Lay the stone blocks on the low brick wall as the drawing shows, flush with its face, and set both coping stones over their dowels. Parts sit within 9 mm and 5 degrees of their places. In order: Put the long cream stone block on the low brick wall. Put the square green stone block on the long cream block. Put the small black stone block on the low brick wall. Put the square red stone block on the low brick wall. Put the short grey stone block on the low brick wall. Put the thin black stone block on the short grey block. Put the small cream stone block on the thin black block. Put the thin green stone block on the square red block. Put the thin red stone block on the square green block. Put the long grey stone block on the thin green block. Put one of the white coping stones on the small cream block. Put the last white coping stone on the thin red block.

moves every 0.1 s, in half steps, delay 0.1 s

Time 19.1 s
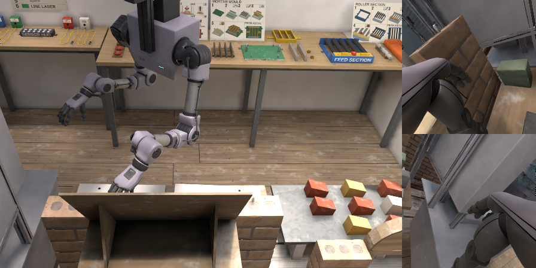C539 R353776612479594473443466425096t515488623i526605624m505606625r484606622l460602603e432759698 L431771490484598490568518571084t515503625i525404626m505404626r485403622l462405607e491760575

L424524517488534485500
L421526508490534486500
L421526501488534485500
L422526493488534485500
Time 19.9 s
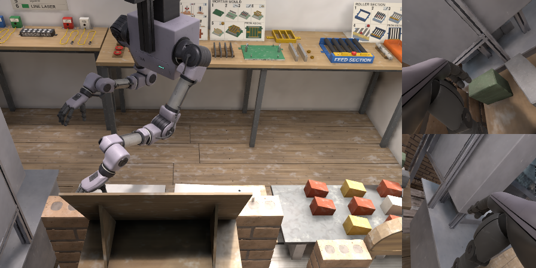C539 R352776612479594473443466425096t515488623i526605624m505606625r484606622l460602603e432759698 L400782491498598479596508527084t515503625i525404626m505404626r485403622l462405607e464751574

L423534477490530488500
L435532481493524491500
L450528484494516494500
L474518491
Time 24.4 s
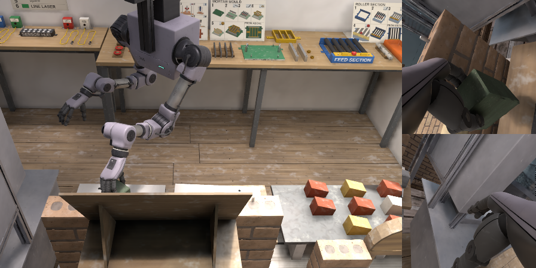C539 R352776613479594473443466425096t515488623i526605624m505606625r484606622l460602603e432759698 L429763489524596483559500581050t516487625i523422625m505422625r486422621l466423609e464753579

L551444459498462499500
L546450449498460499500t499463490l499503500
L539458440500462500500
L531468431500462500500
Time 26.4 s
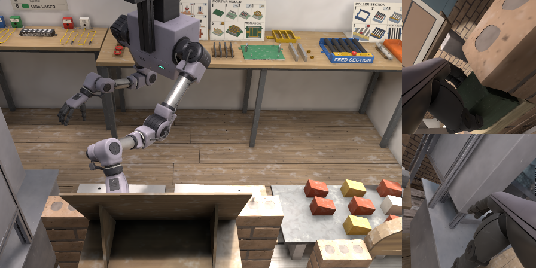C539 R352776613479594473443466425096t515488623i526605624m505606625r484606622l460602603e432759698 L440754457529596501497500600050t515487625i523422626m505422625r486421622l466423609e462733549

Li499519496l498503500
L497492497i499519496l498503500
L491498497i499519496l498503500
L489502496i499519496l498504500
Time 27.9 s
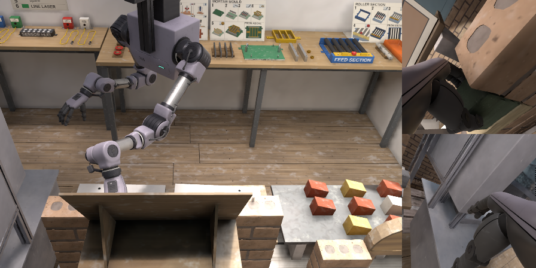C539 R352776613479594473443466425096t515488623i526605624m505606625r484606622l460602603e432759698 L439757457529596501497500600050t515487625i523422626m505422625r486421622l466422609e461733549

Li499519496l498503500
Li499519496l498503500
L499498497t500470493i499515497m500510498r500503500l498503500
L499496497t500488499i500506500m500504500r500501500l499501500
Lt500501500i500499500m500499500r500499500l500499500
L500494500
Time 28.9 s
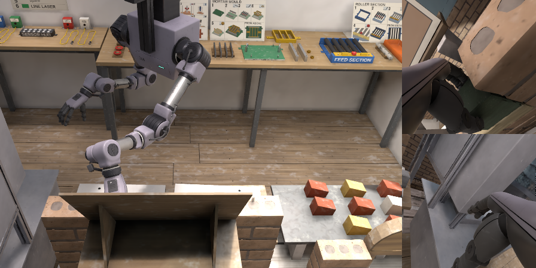C539 R352776612479594473443466425096t515488623i526605624m505606625r484606622l460602603e432759698 L439755457529596501497500600054t515489625i523420626m505420626r486420622l465421609e461733549

L514426533499502508500t500507499i501491499m500491499r499491500l498492500
L525442556500504513500t500508500i501489500m500490500r499489500
L533464574498506518500t500508500i501490500m500489500r499489500l499495500
L541496587498506523500t500508500i501492500m500491500r499490500l499495499
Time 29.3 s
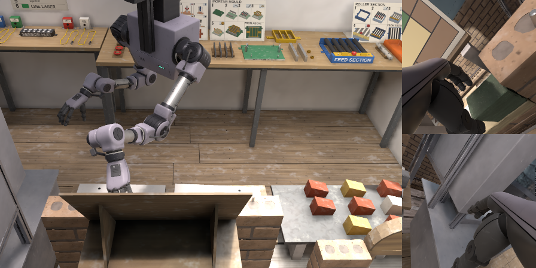C539 R352776612479594473443466425096t515488623i526605624m505606625r484606622l460602603e432759698 L441741463524597499498501600070t515496624i524410625m505411625r485410622l463413609e462734550

L546522591498506525500i500496500m500495500r500495500l499493498
L546544591498506525500i500499500m500499500r500499500
L545558587497508526500
L542570577499508527500r500501500
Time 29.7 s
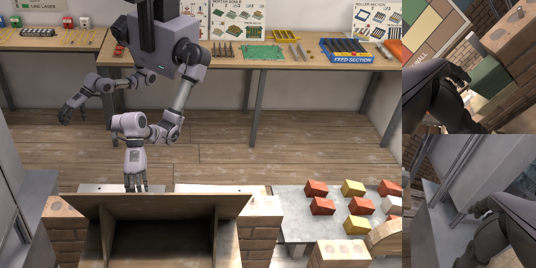C539 R352776612479594473443466425096t515488623i526605624m505606625r484606622l460602603e432759698 L449744481507600495503505600086t514503624i525403626m505402625r485402622l462406607e474750562

L541578570499508527500
L539584563497506526500
L538588560497506526500
L538590558498508525500
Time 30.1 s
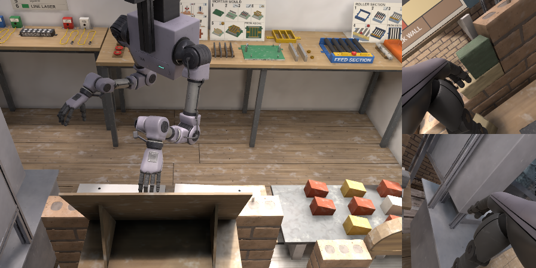C539 R352776612480594473443466425096t515488623i526605624m505606625r484606622l460602603e432759698 L457759495488599493507508599085t514504624i525403626m505403626r485403622l462405607e497762579

L539592557498508525500
L537592551498506525500
L534594548498506523500
L531598543498504518500
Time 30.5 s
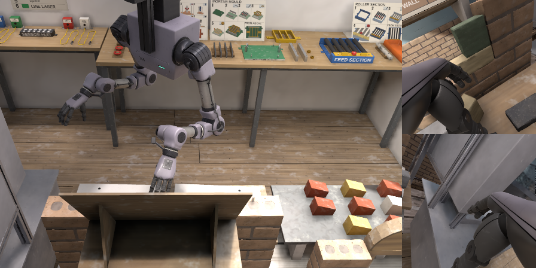C539 R353776612480594473443466425096t515488623i526605624m505606625r484606622l460602603e432759698 L464776506472596492511512599085t514504624i525403626m505403626r485403622l462405607e526762597

L527594537499504515500
L516580525499502508500
L509562516
L502534507499500502500
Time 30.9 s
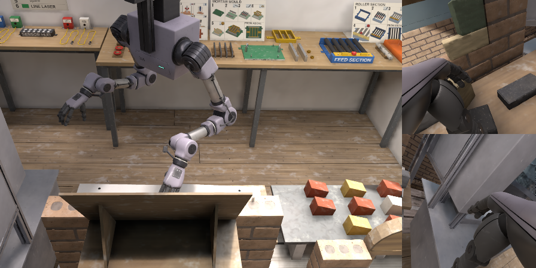C539 R353776612479594473443466425096t515488623i526605624m505606625r484606622l460602603e432759698 L469795514462592492512514598085t514504624i525403626m505403626r485403622l462405607e537757609

hold
hold
hold
L500500500
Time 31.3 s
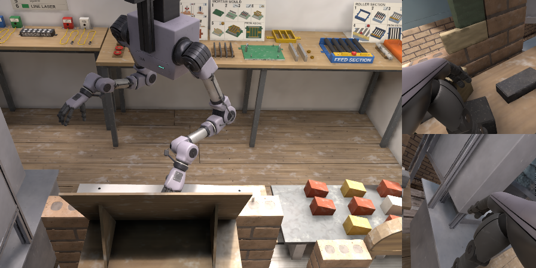C539 R352776612479594473443466425096t515488623i526605624m505606625r484606622l460602603e432759698 L469799514461592492512514598085t514504624i525403626m505403626r485403622l462405607e537757611

hold
L502502501
L501502503
L499502502
hold
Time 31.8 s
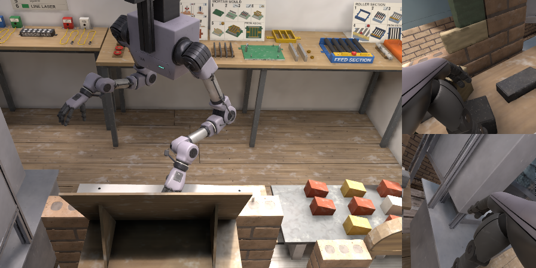C539 R352776612479594473443466425096t515488623i526605624m505606625r484606622l460602603e432759698 L469799515461592492512514598085t514504624i525403626m505403626r485403622l462405607e537757611

hold
hold
L503522499500504500500t501496500i500502500m500503500r500502500l501503501
L503544499500506500500t501492500i499506500m500506500r501506500l501506502
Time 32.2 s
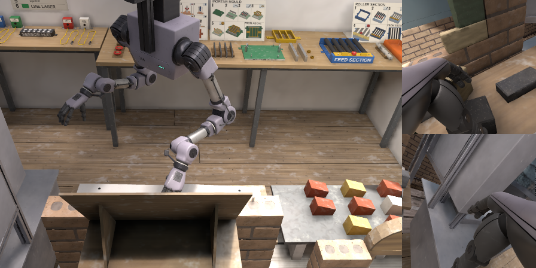C539 R352776612479594473443466425096t515488623i526605624m505606625r484606622l460602603e432759698 L469800515461592492512514598085t515503624i525403626m505403626r485403622l462405607e536757611

L501556498499506502500t500490500i499509500m500509500r501509500l502508502
L500552500499504502500t500489500i499510500m500510500r501511500l502507501
L500540500t500489500i499511500m500511500r501511500l501507499
L500526500t500488500i499511500m500511500r501511500l501506499
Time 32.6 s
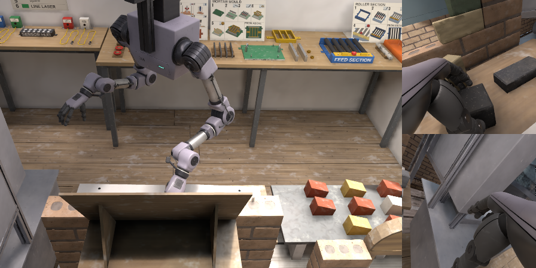C539 R352776612479594473443466425096t515488623i526605624m505606625r484606622l460602603e432759698 L469810515460591493516514598063t515492624i524414626m505413626r486413622l465419611e535758611

Lt500490500i499511500m500511500r501511500l501504498
L500504500t500497500i500499500m500499500r500501500l500499499
Lt501483498i500504499m500501499r500502499
Lt502469494i499510498m500504498r500504499
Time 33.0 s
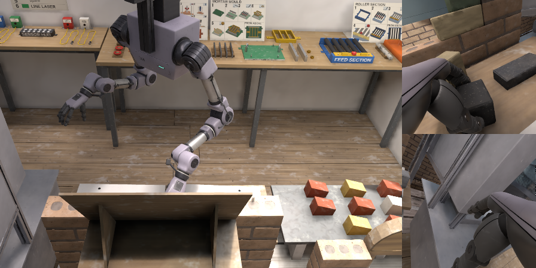C539 R352776612479594473443466425096t515488623i526605624m505606625r484606622l460602603e432759698 L469812514460591493516514598054t515489624i523420626m505420626r486420622l465422609e534759611

L500502500t503464491i499515497m500508497
L499498497t503463490i498519496m500512497
L501480498i498520496l501504500
L501458496m500512498
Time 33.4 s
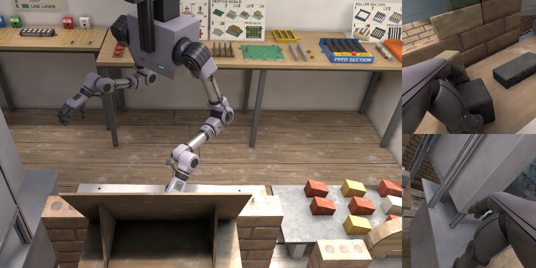C539 R352776612479594473443466425096t515488623i526605624m505606625r484606622l460602603e432759698 L470812515460592494516514598050t515486624i523420625m505420625r486419622l465422609e534758611

L503424492498498499500
L507400488498496499500i499519497
L510388478500492500500
L512388468500488500500
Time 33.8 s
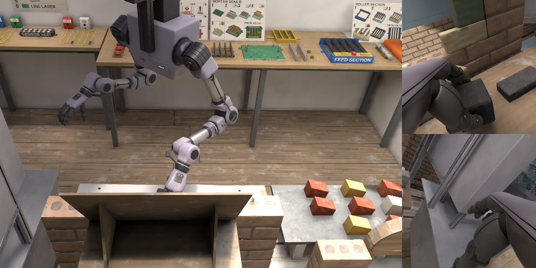C539 R352776612479594473443466425096t515488623i526605624m505606625r484606622l460602603e432759698 L470797513461592492514515598050t515486624i523421625m505420625r486419622l466425609e539756609

L504394453500484500500
L495400439499482502500
L489412426499484502500
L489418417498486499500
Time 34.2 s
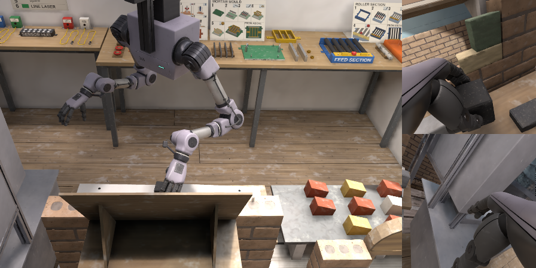C539 R352776612479594473443466425096t515488623i526605624m505606625r484606622l460602603e432759698 L471777503461591488503514599050t515486624i523421625m505420625r486419622l466425609e544754596

L490424409498488499500
L489432407500490500500
L487446402500492500500
L483460394498492499500
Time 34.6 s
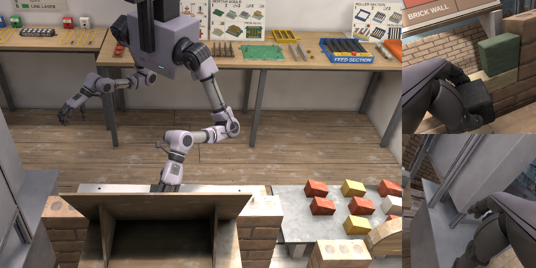C539 R352776612479594473443466425096t515488623i526605624m505606625r484606622l460602603e432759698 L468763485462591485495514599050t515486624i523421625m505420625r486419622l466425609e538752577

L479482394498494499500
L475498399498496499500
L478510420
L482514443498498499500
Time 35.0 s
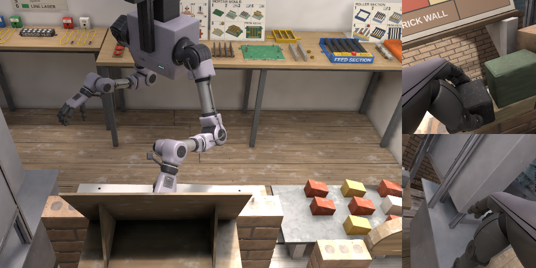C539 R352776612479594473443466425096t515488623i526605624m505606625r484606622l460602603e432759698 L464760464463591484492514599050t515486624i523421625m505420625r486419622l466425609e522752562

L492512469
L497504490
Lt505463490
hold
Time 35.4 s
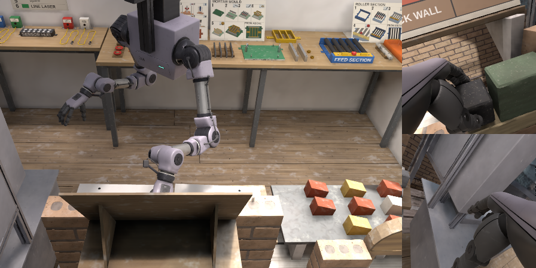C539 R352776612479594473443466425096t515488623i526605624m505606625r484606622l460602603e432759698 L462762458463591483491514599050t515486624i523421625m505420625r486419622l466425609e515751558

L500498500500498500500
L496502501
L490508503498498499500
L490514503498498499500
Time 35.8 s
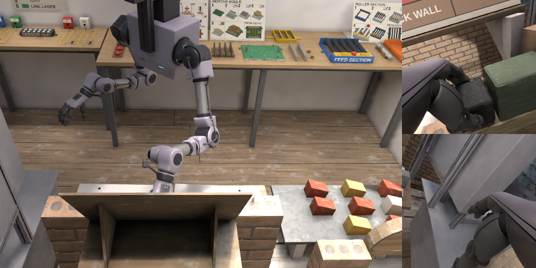C539 R352776612479594473443466425096t515488623i526605624m505606625r484606622l460602603e432759698 L462763459464592483490515598050t515486625i523421625m505420625r486420622l466425609e514752558

L496514501
hold
L501500498
hold
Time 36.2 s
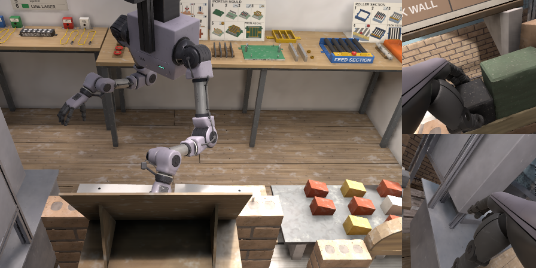C539 R352776612479594473443466425096t515488623i526605624m505606625r484606622l460602603e432759698 L461765459464591482489515598050t516486625i523421625m505420625r486420622l466425609e512753560

hold
L500502500t501480497i499509499m500505499r500503500
L500500500t500501500i500501500m500501500r500501500
Li500499500m500499500r500499500l500499500
L500494500
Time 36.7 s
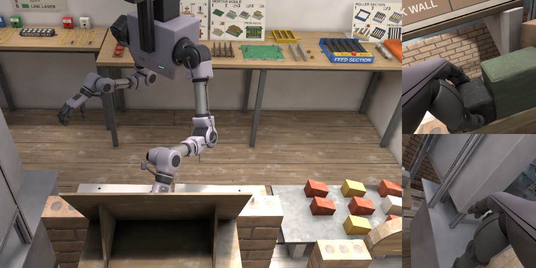C539 R352776612479594473443466425096t515488623i526605624m505606625r484606622l460602603e432759698 L461765459464592482489515598053t516488625i524420625m505420625r486420622l466425609e512753560

L501476503t500499500i500499500m500499500r500498500l500498500
L502454507499502497500t500501500i500499500m500499500l500498500
L506438519498508495500t500505500i500496500m500495500r500495500l499495500
L513436534498512493500t500508500i501492500m500491500r499493500l498490500
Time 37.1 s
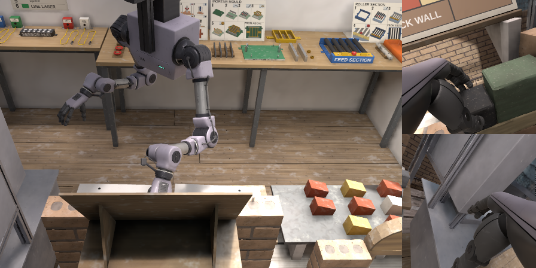C539 R352776612479594473443466425096t515488623i526605624m505606625r484606622l460602603e432759698 L461759460465592482490516598056t516489625i524418625m505417626r486417622l466423609e513752559

L521452554497520490500t499509500i501490500m500489500r499489500l498489500
L525474571494526487500t499509500i501490500m500490500r499489500l498489498
L525500585495530485500t499508500i501491500m500491500r499490500l498492498
L519520594495530483500i500495500m500495500r500495500l499494498
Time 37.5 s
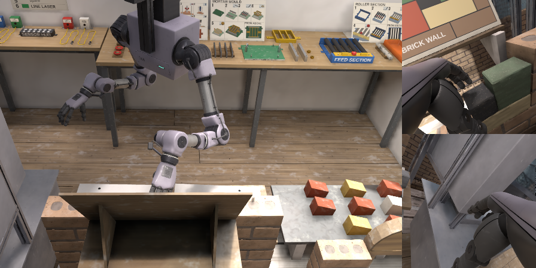C539 R352776612479594473443466425096t515488623i526605624m505606625r484606622l460602603e432759698 L465751471469594483506520598079t515499625i525406626m505405626r485405622l463410609e525750559

L507536594495532483500i500499500m500499500r500499500
L495548592495532485500r500502500
L478556584495532485500
L470558572495528485500
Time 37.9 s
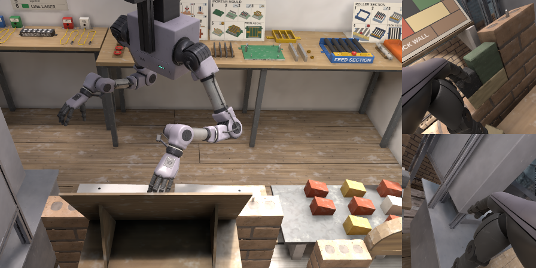C539 R353776612479594473443466425096t515488623i526605624m505606625r484606622l460602603e432759698 L467758490477596484530522593085t515503625i525403626m505403626r485403622l462405607e540749571

L471552551496522488500
L480542533499516491500
L492524516499510496500
hold
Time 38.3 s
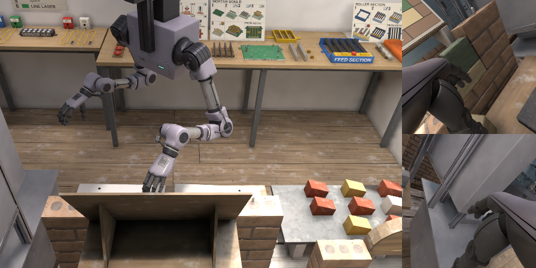C539 R352776612479594473443466425096t515488623i526605624m505606625r484606622l460602603e432759698 L462768500482597485544522587085t515503625i525403626m505403626r485403622l462405607e531758585

hold
hold
B500500501
B498499510
B496497525
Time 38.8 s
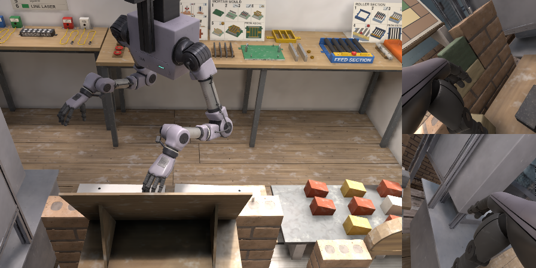C539 R352776612479594473443466425096t515488623i526605624m505606625r484606622l460602603e432759698 L462768500482597485545522587085t515503625i525403626m505403626r485403622l462405607e531758586

B494495544
B492494557
B491493566
L500500500 B490492570
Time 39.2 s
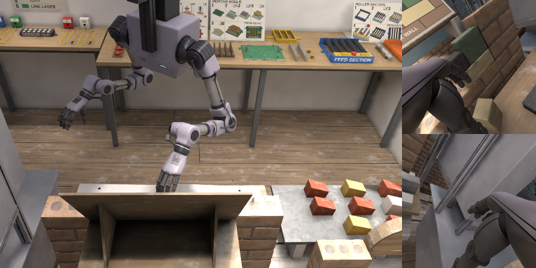C539 R356776603482594471451466420096t515488623i526605624m505606625r484606622l460602603e427759697 L477768504484597483535522591085t515503625i525403626m505403626r485403622l462405607e537758596

B490492567
B491493558
B494495545
B497497527
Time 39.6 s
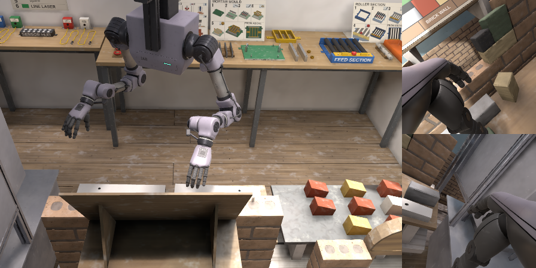C539 R366776589488594468467466412096t515488623i526605624m505606625r484606622l460602603e417759694 L503768514487597480518522596085t515503625i525403626m505403626r485403622l462405607e545758616

hold
hold
hold
hold
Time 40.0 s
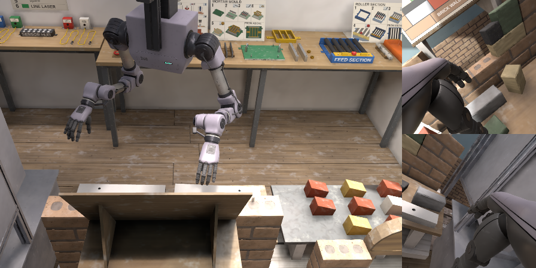C539 R369776586490594467472466410096t515488623i526605624m505606625r484606622l460602603e415759693 L510768517488597480513522597085t515503625i525403626m505403626r485403622l462405607e546758621

hold
L522506493499508496500
L544514484499516491500
L570522476500524487500
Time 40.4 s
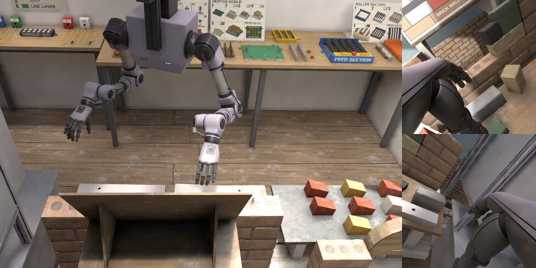C539 R368776586490594467471466410096t515488623i526605624m505606625r484606622l460602603e415759693 L510769517488597480515522596085t515503625i525403626m505403626r485403622l462405607e549757620

L580524472499528485500
L584526468498530482500
L585530465498532482500
L589532464500532481500
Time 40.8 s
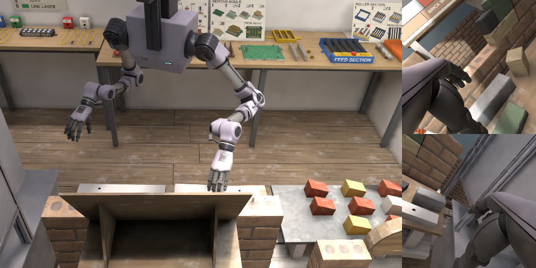C539 R369776586490594467471466410096t515488623i526605624m505606625r484606622l460602603e415759693 L526774511496598481535520592085t515503625i525403626m505403626r485403622l462405607e572740616

L593532461500532481500
L593530461498532482500
L591530460498532482500
L590528462499532480500
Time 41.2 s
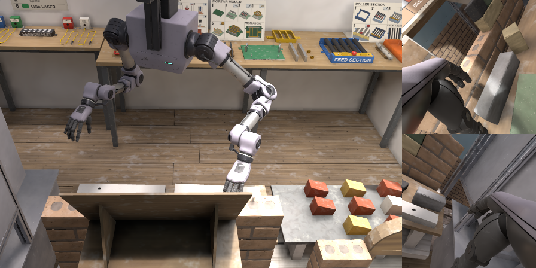C539 R369776586490594467471466410096t515488623i526605624m505606625r484606622l460602603e415759693 L547781502505598480560513579085t515503625i525403626m505403626r485403622l462405607e582725607

L584526462499532480500
L578524466499532480500
L570526472500530483500
L555528477501524485500
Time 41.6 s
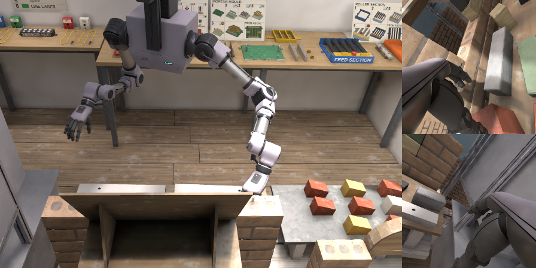C539 R369776586490594467471466410096t515488623i526605624m505606625r484606622l460602603e415759693 L563786495512597478576506565085t515503625i525403626m505403626r485403622l462405607e579726600

L538530484500518489500
L517520493
hold
hold
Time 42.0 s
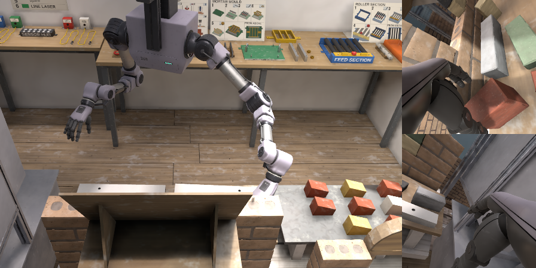C539 R369776586490594467471466411096t515488623i526605624m505606625r484606622l460602603e415759693 L571791491515596475584501555085t515503625i525403626m505403626r485403622l462405607e573729593

L501500498
L501500498
hold
L500504500i500501500m500501500r500501500l500501501
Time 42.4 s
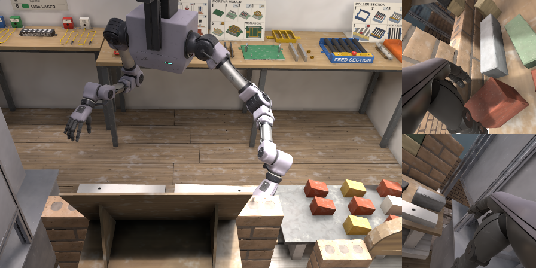C539 R369776586490594467471466410096t515488623i526605624m505606625r484606622l460602603e415759693 L571791491516596475584500555085t515503625i525403626m505403626r485403622l462405607e573729592

L498522499500498500500t500496500i500504500m500504500r500504500l501504502
L497544497500494500500t500492500i499508500m500508500r501507500l501507502
L495556496t500490500i499510500m500510500r501510500l502509502
L496556499501496498500t500490500i499511500m500511500r501511500l502509501
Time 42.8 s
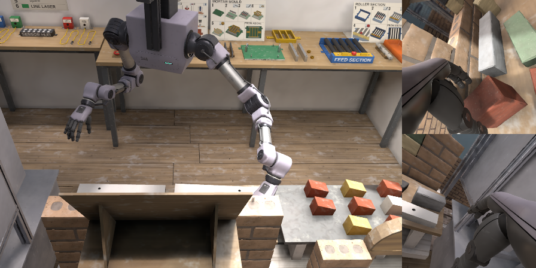C539 R369776586490594467471466410096t515488623i526605624m505606625r484606622l460602603e415759693 L571795491516596476583500556077t515500625i525408626m505407626r485407622l463409608e571732592

L500544500t500490500i499511500m500511500r501511500l502508499
L500528500t500490500i499511500m500511500r501511500
Lt500491500i499511500m500511500r501511500l501506499
Lt500501500i500501500m500501500r500500499l500501500
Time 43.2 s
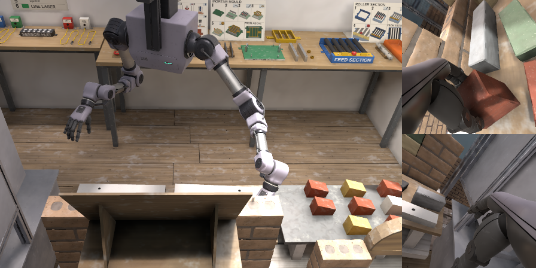C539 R369776586490594467471466411096t515488623i526605624m505606625r484606622l460602603e415759693 L571805491517596476582500558053t515489625i523422626m505421626r486421622l465422609e565736589

Lt501487499i500505499m500501499r500502499l500501500
Lt502472495i499511498m500504498r500503499l500501500
L501502503t503462491i499517496m500509497l500502500
Lt503465491i499518496l500503500
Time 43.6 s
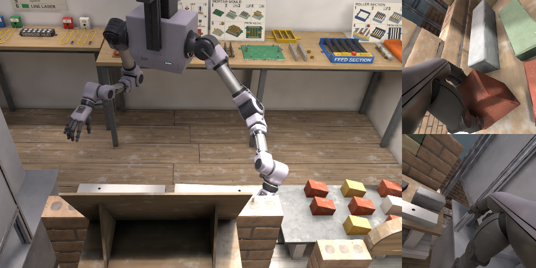C539 R369776586490594467471466410096t515488623i526605624m505606625r484606622l460602603e415759693 L571805491517596476582499558051t515488625i523422626m505421625r486421622l465422609e565736589

Lt503463490i498521495m500513497l500504500
L500498500l500504500
L499482502
L499460502t504463490
L496426499499496502500
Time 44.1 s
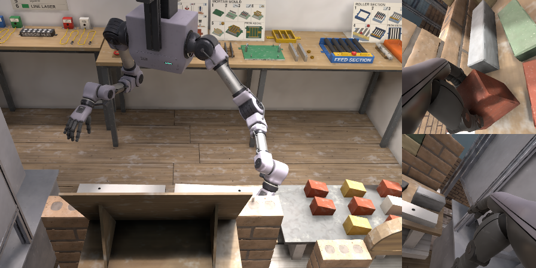C539 R368776586490594467471466410096t515488623i526605624m505606625r484606622l460602603e415759693 L571804492517596477582499558050t516487625i523422625m505422625r486422622l466423609e565736590

L489398494497494501500
L471380498498490499500t501463490r500505499l500503500
L451386506500484500500
L426410510500476500500
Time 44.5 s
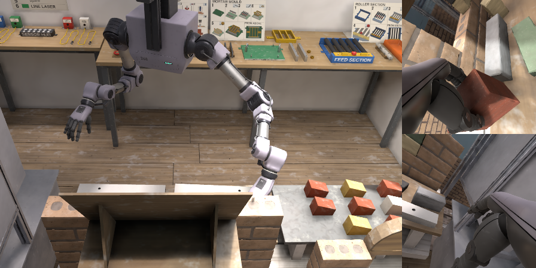C539 R369776586490594467471466410096t515488623i526605624m505606625r484606622l460602603e415759693 L567785492519596477578499562050t517487625i523422625m505422625r487423622l466424609e575729595

L408434507499470502500
L395452503499466502500
L391462497499464502500t500463490l500503500
L391468490500462500500
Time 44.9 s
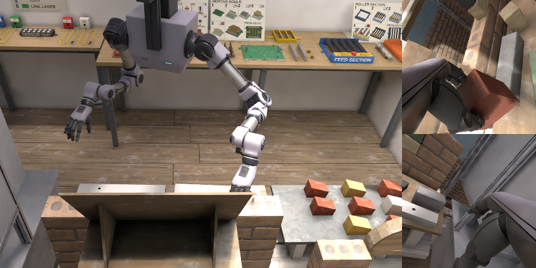C539 R369776586490594468471466410096t515488623i526605624m505606625r484606622l460602603e415759693 L546773494524596483560499580050t517487625i523423625m505423625r487423621l466424609e569737599

L389468483500462500500
L390468475500464500500
L390468469498466499500t499463490r500504500l500503500
L391472461500466500500
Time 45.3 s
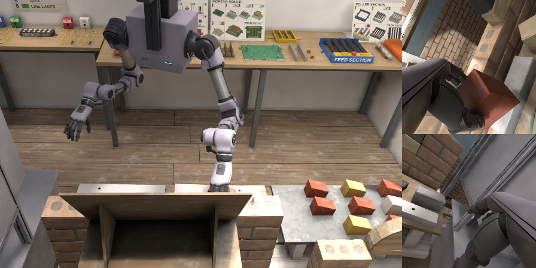C539 R369776586489594468471466410096t515488623i526605624m505606625r484606622l460602603e415759693 L527769492527596489540500592050t517488625i523423625m505423625r487423621l466424609e545751593

L395478454501468498500
L398482442501470498500
L402488435501472498500
L408496424500476500500
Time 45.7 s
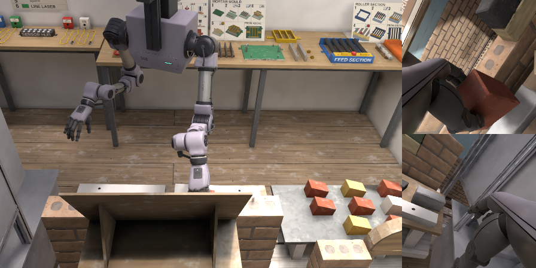C539 R369776586489594468471466410096t515488623i526605624m505606625r484606622l460602603e415759693 L506767483529596495518499598050t516488625i523423625m505423625r487423622l466424609e510753583

L417502417498478499500
L425508413498480499500
L432510416498484499500t498463490i499520496m500511497l499503500
L445508434498488499500
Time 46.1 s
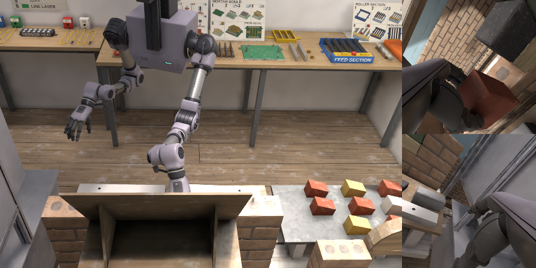C539 R369776586489594467471466410096t515488623i526605624m505606625r484606622l460602603e415759693 L489770466529596501500499600050t516488625i523423625m505423625r487423622l466424609e490737567

L456504450498492499500
L474498472i499520496l499503501
Li499520496l499503501
Li499520496l499503500
